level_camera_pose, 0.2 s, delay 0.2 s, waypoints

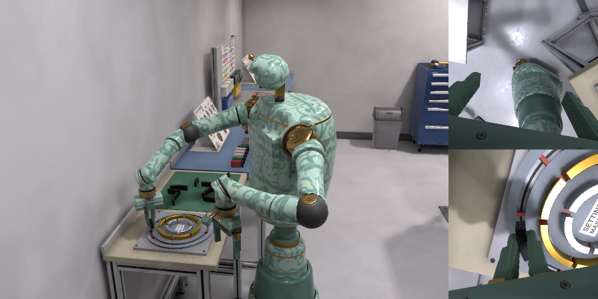R -330 880 1521, 0 100 0, 94 0 35, 12. L -14 781 1178, 0 100 0, -52 0 86, 110. Base. Camera 1804, -1 35 94, 100 3 0
R417720630500600500594500535012 L496695544500600500448500586110 B500500500

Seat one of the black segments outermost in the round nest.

R417726629500600500596500528000 L497695545500600500449500586110
